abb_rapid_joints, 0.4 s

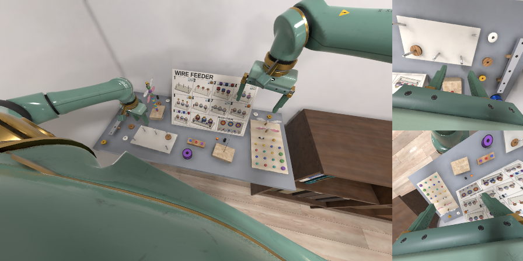R joints 109 10 -105 82 -103 96 -140, 475 -9 324, 0 0 -100, 0 100 0, 110. L joints 1 72 -17 105 92 -88 51, 343 465 103, 4 0 -100, -8 100 -1, 50. Torso joints 417. Base. Head 27 57. Camera 104 32 641, 48 24 -84, 45 -89 0
T_ROB_R: MoveAbsJ [108.9,9.6,-104.7,82.2,-102.6,96.4,-140.0], vmax, fine, tool0;
T_ROB_R: g_MoveTo 110.0;
T_ROB_L: MoveAbsJ [0.5,71.9,-17.1,105.2,91.7,-88.0,51.1], vmax, fine, tool0;
T_ROB_L: g_MoveTo 50.4;
Set_torso [417.4];
Set_base [0.0,0.0,0.0];
Set_head [26.6,57.3];

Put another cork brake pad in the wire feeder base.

T_ROB_L: MoveAbsJ [-2.9,69.9,-13.9,87.5,92.9,-81.2,31.0], vmax, fine, tool0;
Set_base [-0.1,-0.1,0.0];
